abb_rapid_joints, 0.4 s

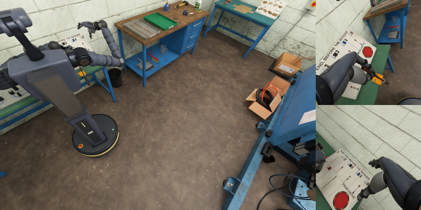R joints 11 54 31 116 98 -74 -21, 469 -352 370, 44 37 -82, 63 53 57, 96, tips 15 -12 123, 21 106 124, 4 106 125, -13 107 122, -28 104 102. L joints 70 -2 -77 112 41 -90 72, 371 -183 215, -7 -12 -99, -84 55 -1, 4, tips 16 -35 124, 23 -50 125, 6 -58 126, -10 -40 58, -21 -40 53. Torso joints 717. Base. Camera -873 -186 1050, 42 -37 -83, -55 -83 8
T_ROB_R: MoveAbsJ [10.7,54.4,31.0,115.9,97.8,-73.9,-21.2], vmax, fine, tool0;
T_ROB_R: g_MoveTo 96.0;
T_ROB_R: Set_thumb [15.0,-12.1,123.1];
T_ROB_R: Set_index [21.1,105.7,124.2];
T_ROB_R: Set_middle [3.9,106.3,125.3];
T_ROB_R: Set_ring [-12.5,106.7,121.6];
T_ROB_R: Set_little [-28.1,104.4,102.2];
T_ROB_L: MoveAbsJ [70.0,-1.7,-77.5,111.6,41.2,-90.4,72.3], vmax, fine, tool0;
T_ROB_L: g_MoveTo 4.5;
T_ROB_L: Set_thumb [15.7,-34.9,124.0];
T_ROB_L: Set_index [23.3,-50.4,124.8];
T_ROB_L: Set_middle [6.1,-58.3,125.8];
T_ROB_L: Set_ring [-9.6,-40.2,58.1];
T_ROB_L: Set_little [-21.3,-40.1,52.7];
Set_torso [717.4];
Set_base [0.0,0.0,0.0];

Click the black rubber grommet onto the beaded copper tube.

T_ROB_R: MoveAbsJ [10.9,54.4,30.7,115.5,97.8,-73.8,-21.4], vmax, fine, tool0;
T_ROB_R: Set_thumb [14.9,-12.0,123.1];
T_ROB_L: MoveAbsJ [68.9,-1.5,-78.8,110.9,40.1,-89.3,72.1], vmax, fine, tool0;
T_ROB_L: g_MoveTo 0.0;
T_ROB_L: Set_thumb [15.7,-44.9,121.0];
T_ROB_L: Set_index [22.3,-47.9,123.8];
T_ROB_L: Set_middle [5.5,-52.1,122.7];
T_ROB_L: Set_ring [-9.7,-40.7,57.6];
T_ROB_L: Set_little [-21.4,-41.5,51.3];
